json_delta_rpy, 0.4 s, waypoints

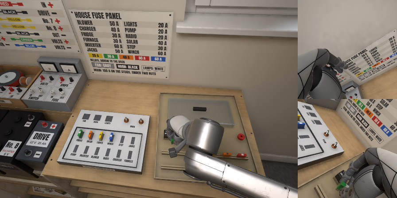R 573 -257 107, 0 -1 -100, 93 38 0, 3, tips 17 41 134, 26 60 135, 7 60 135, -11 47 60. L 688 68 619, 0 0 -100, -100 0 0, 104, tips 9 10 133, 25 -112 135, 7 -113 135, -11 -113 131. Base. Camera 257 -187 711, 65 4 -76, 2 -100 -3

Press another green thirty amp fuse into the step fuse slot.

{"right": {"position": {"x": 13.8, "y": 80.9, "z": 1.4}, "rotation": {"roll": 0.6, "pitch": 0.2, "yaw": 25.7}, "grip": 0.00, "thumb": {"thumb_x": 0.0, "thumb_y": 14.0, "thumb_z": -5.0}, "index": {"index_x": -1.7, "index_y": -7.7, "index_z": -2.8}, "middle": {"middle_x": -0.5, "middle_y": -6.8, "middle_z": -3.2}, "ring": {"ring_x": 0.0, "ring_y": 0.1, "ring_z": 0.0}}, "left": {"position": {"x": 0.3, "y": 0.4, "z": -0.2}, "rotation": {"roll": -0.1, "pitch": 0.0, "yaw": 0.0}}, "base": {"forward": 0.0, "left": 0.2, "turn_left": 0.0}}
